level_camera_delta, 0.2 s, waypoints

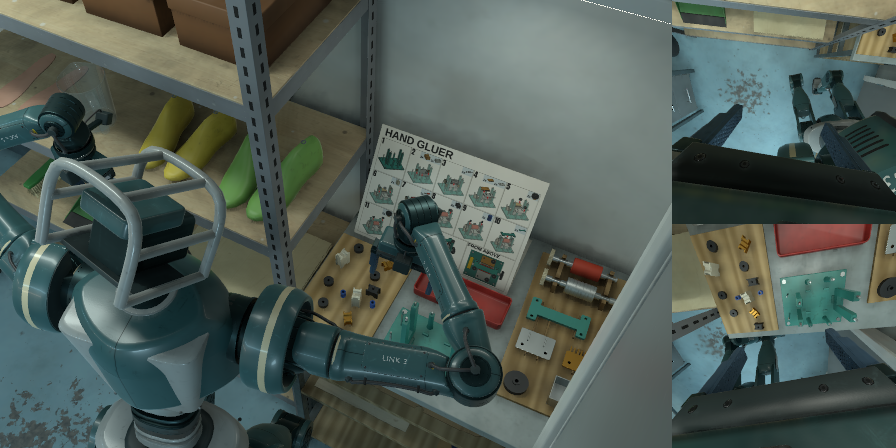R 107 1156 770, -9 100 2, 92 9 -39, 110. L -483 989 857, 0 100 0, 80 0 -60, 110. Base. Camera 1421, -2 79 62, 100 2 0

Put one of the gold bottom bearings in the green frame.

R482527510500499500500 L500500500501499500500 B500500500
